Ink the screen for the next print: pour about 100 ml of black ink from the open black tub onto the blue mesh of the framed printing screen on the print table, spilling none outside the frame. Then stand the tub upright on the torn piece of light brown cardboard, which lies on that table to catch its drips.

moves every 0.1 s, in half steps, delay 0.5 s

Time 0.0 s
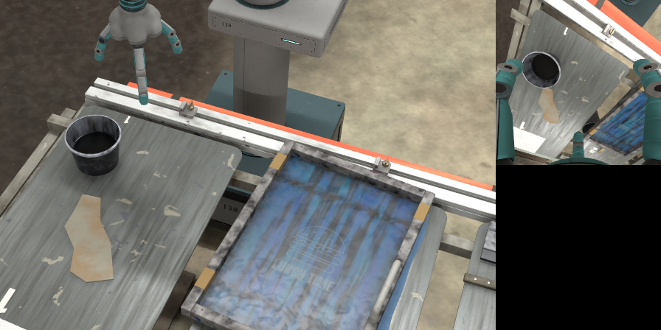C549 R446826607499600500593501464185t500394679i591553679m409553679e506721689

hold
R494502498500502500500
R485506494498506499500
R470514490496512499500
R452526485496518501500
R437538481494522500500
R430548477492526500500
R429558479492528500500
R430564481492528500500
R435566481491528502500
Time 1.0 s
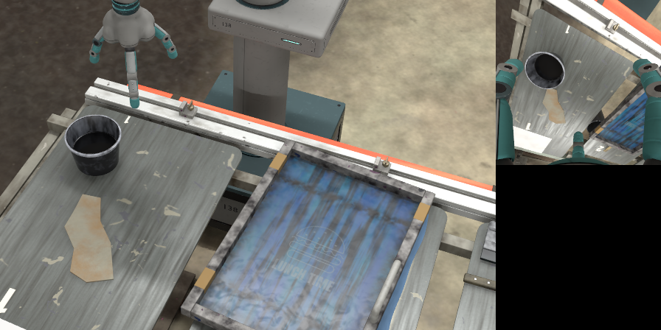C549 R437830604499600498589499454185t500394679i591553679m409553679e502723685

R441564480491528502500
R453558483493524502500
R468548489493520502500
R481536495493516502500
R490524497496510501500
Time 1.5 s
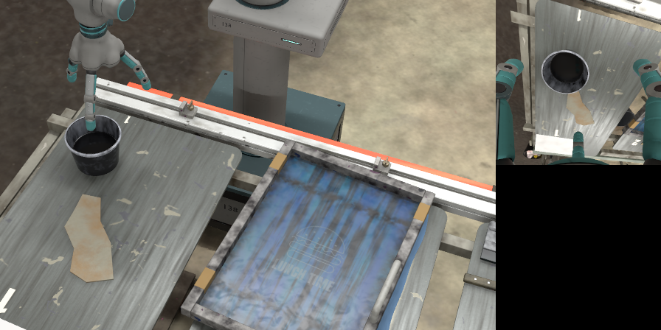C549 R420845599499600492575495434185t500394679i591553679m409553679e490732674

R494510498498506501500
R498502499
hold
hold
R502500501
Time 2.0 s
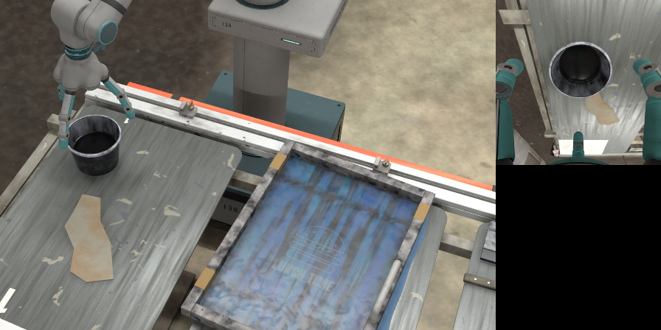C549 R411858596497599487563492422185t500394679i591553679m409553679e484738669

R506504502
R510510503
R512524503
R510538503
R507552504
R505556503t500505500i496498500m504498500
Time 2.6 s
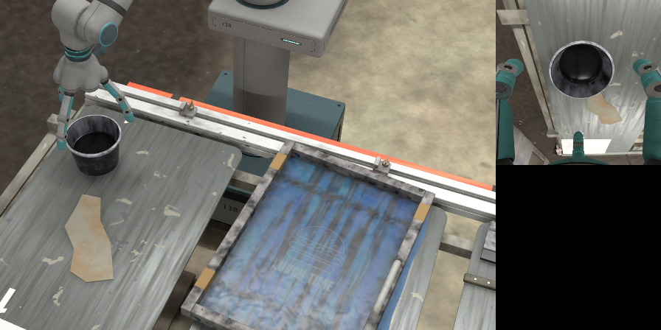C549 R411858596496599487562492422185t500394679i591553679m409553679e484738669

R505558503
R504554501t500510500i492495500m508495500
R500546500t500510500i490494500m510494500
R498536499t500509500i491495500m509495500
R500524500t500507499i491495499m509495499
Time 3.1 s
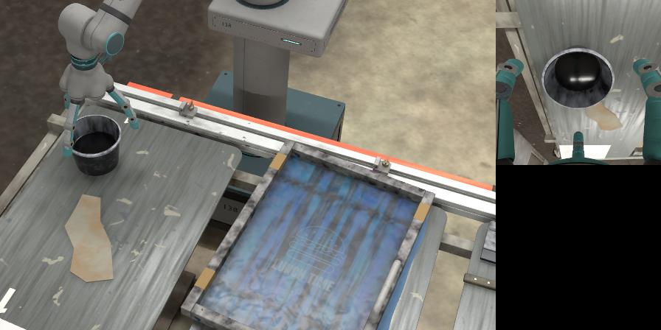C549 R414868597496599487562492422185t500395679i591553679m409553679e483741667

R502514501t500505499i491495499m509495499
Rt500506500i491495500m509495500
Rt500507500i489494500m511494500
R500500500t500508500i489494500m511494500
Rt500508500i490494500m510494500
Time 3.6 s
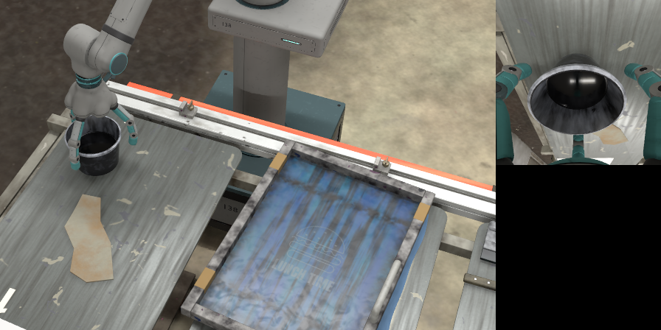C549 R414881597496599487562492422160t500410679i577545679m423545679e480746663

Rt500508500i496497500m504497500
Rt500508500i496497500m499500500
Rt500509500i496498500m499500500
Rt500509500
Rt500501501i494497500m508496500
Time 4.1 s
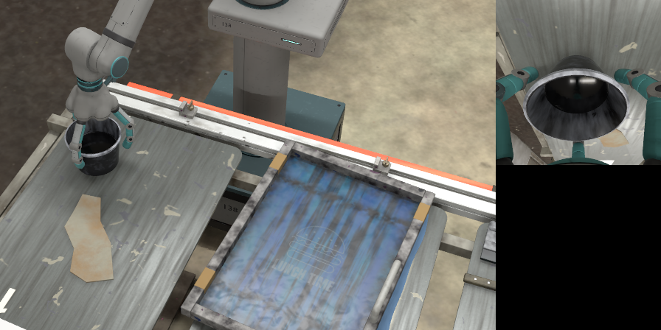C549 R414882597496599487562492422126t500422679i560535679m439535679e480746663

Rt500508500i484490498m519489498
Rt500517498i474484494m529483495
R499496502t500519498i473485494m528484495
R500486500
R501470498
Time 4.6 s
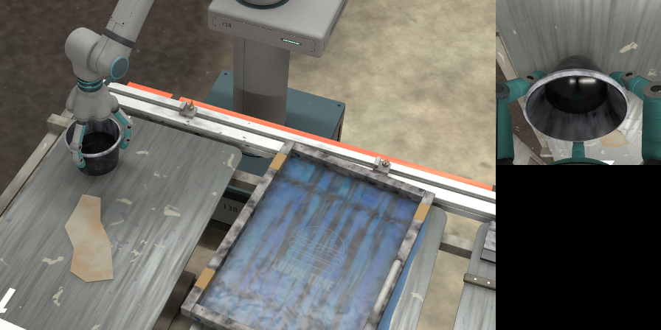C549 R414882597496599487562492422115t500431679i556531679m441534679e480746663

R503450495
R512430493
R528414489
R545412485
R570424479500502500500
R588442472501504498500
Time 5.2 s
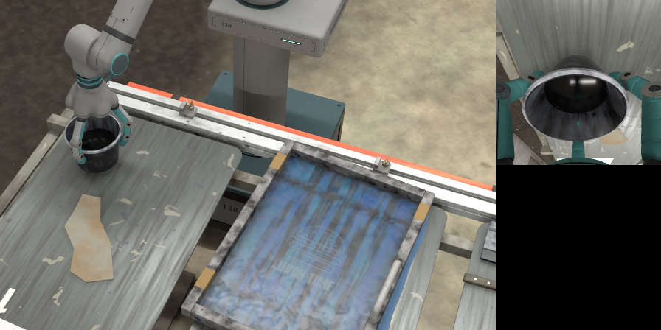C549 R415877596496599487562492422114t500431679i555531679m441534679e482744665

R600460467501506498500
R604474466502506499500
R604484466500508500500
R602492465500508500500
R600496465501508498500
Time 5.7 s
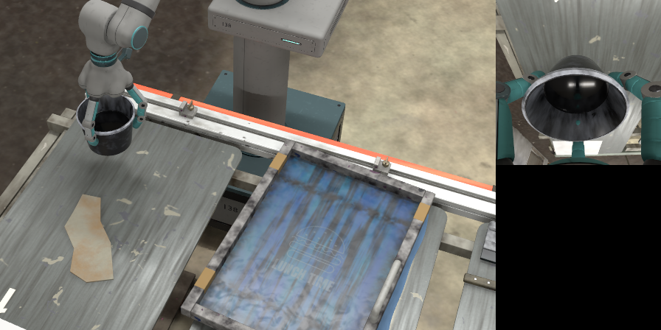C549 R433856590496599486560492420114t500431679i555531679m441533679e494733672

R599496464499508498500
R597496464499508498500
R599496464501508498500
R602496465500508500500
R602494467498508499500m526484495
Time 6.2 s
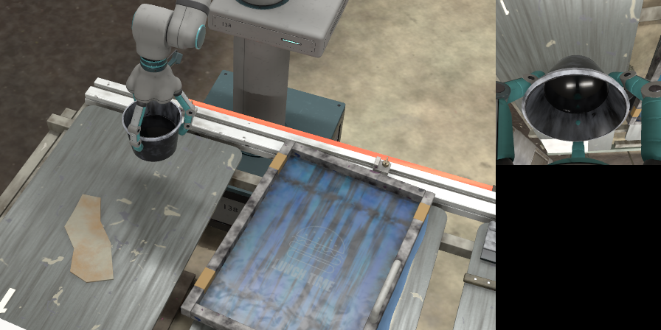C549 R459853581494599488554493416114t500431679i555531679m442533679e506729673

R601494469499508498500
R601494469501506498500
R602494467500506500500
R602494465498506499500
R602494467499506498500
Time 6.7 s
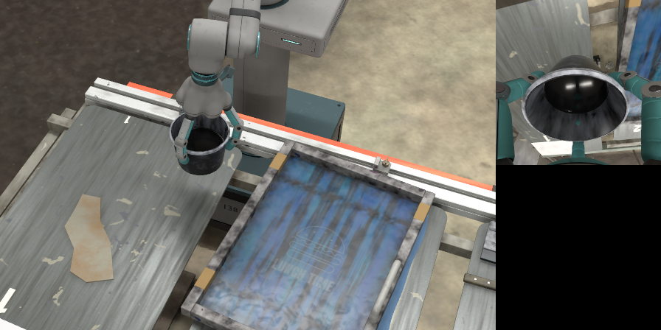C549 R487853571493599488546492412113t500431679i555531679m441533679e515730671

R599494470499506498500
R599496470499506496500
R599498470498504491500i475485494
R599500469497504487500
R598504468497502481500
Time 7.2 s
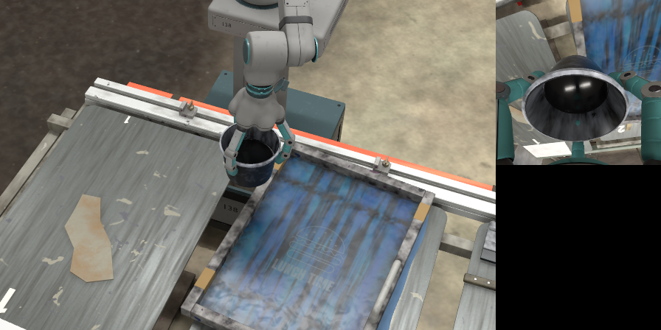C549 R519852561492599488540492408113t500431679i555531679m441533679e525733666

R596510466495500474500
R593518463494500467500
R588530465493500463500
R576538471493500463500
R563536473493500465500t500523496i470484492m531483493
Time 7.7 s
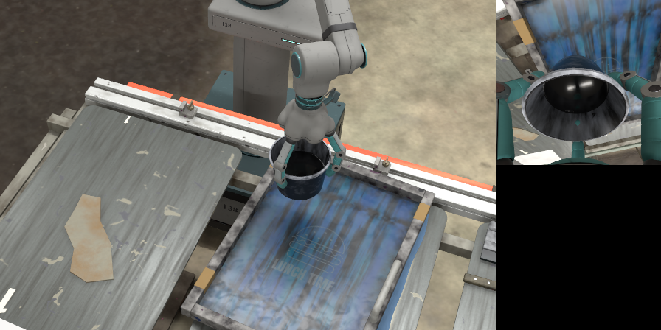C549 R544853553501599487535488407113t500431679i555531679m441533679e534738660

R552530477494500469500
R538524483495500474500
R524520488495500480500
R512512493497500487500
R507502496498500491500
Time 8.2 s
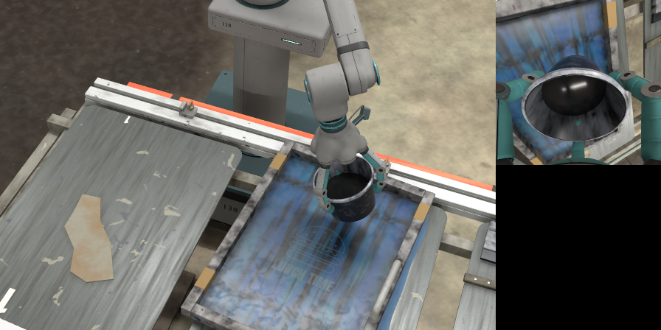C549 R570863543533592482527472408113t500431679i555531679m441533679e537747651

hold
hold
R499504502498498491500
R504506501498498485500
R499504502499500481500
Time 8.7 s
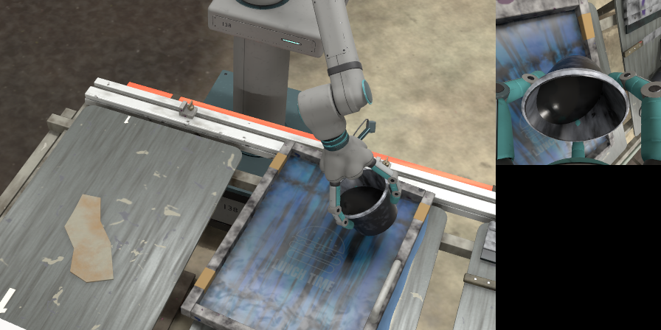C549 R577867541545587479523466409113t500431679i554531679m441533679e536752647

R498498501497500481500
R493498502497500481500
R493496502496500482500
R493498502498500483500
R495498503498498485500
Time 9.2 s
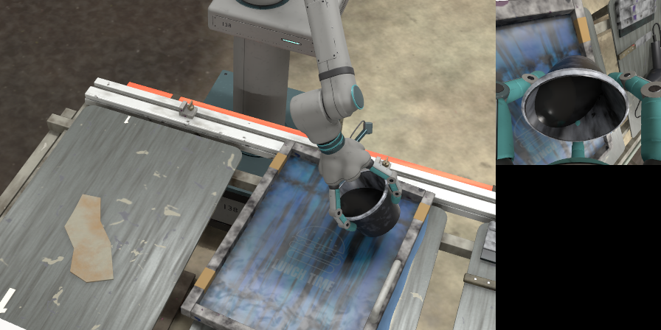C549 R577868541555581478519462409113t500431679i554531679m441533679e533753646

R496498501497498487500
R496500501499500489500
R496500501501500490500
R496498501498500491500
R498498501498500493500
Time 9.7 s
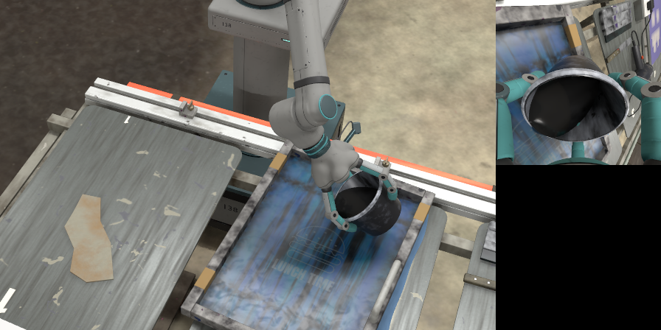C549 R577868541567570476514457411113t500431679i554531679m441533679e528755644

R499498502500500494500
R498498501
hold
hold
hold
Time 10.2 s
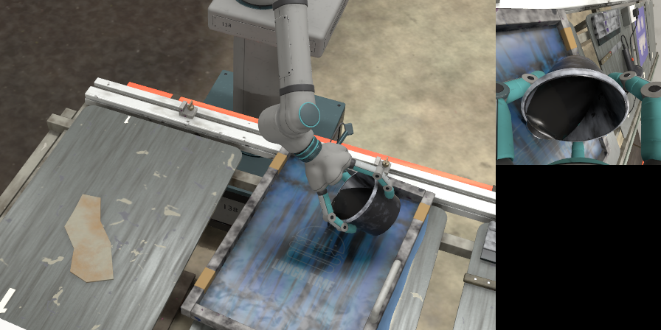C549 R576868541572565475510455411113t500431679i554531679m441533679e525757643

hold
hold
hold
hold
hold
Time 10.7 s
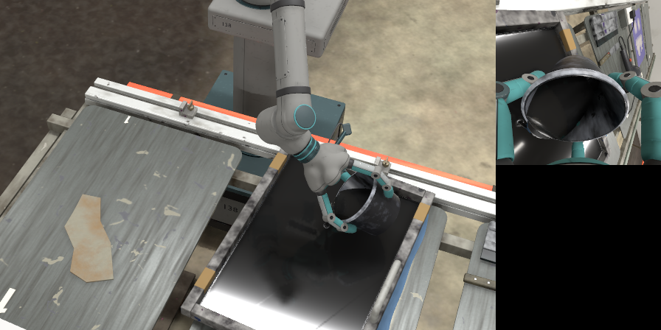C549 R576868542573564475509455411113t500431679i554531679m441533679e525757642

R502496501501500504500
R504494499503500513500
R509490498504500524500
R510488501506500533500
R508484500507500537500
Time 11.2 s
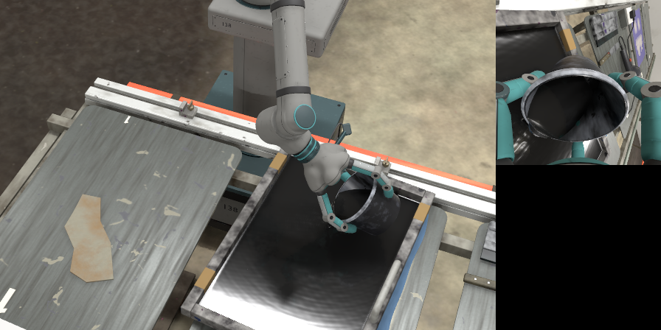C549 R576869542573564476510455411113t500431679i554531679m441533679e525757642

R507480498506500539500
R503474497504500538500
R497468497504500538500
R482464497506500539500
R466462497506500539500
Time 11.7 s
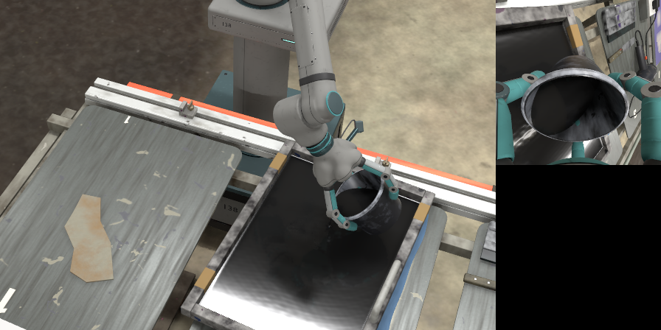C549 R577867541556580479519463409113t500431679i554531679m441533679e532753646

R439464494504502538500
R419466495505502536500
R403472499506500533500
R396476501504500530500
R392486500502500523500
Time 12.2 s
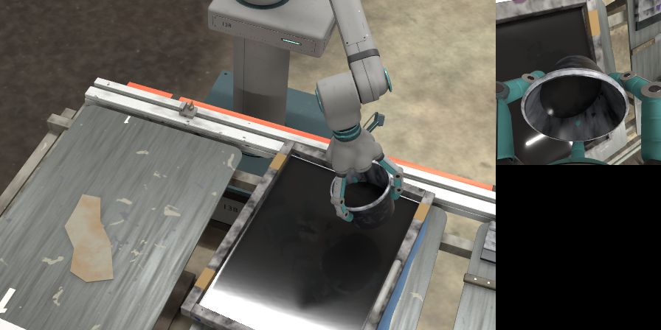C549 R572859541524596484531477408113t500431679i554531679m441533679e540749650

R391492496502500517500
R391496498
R391496498
R389498497
R391502498
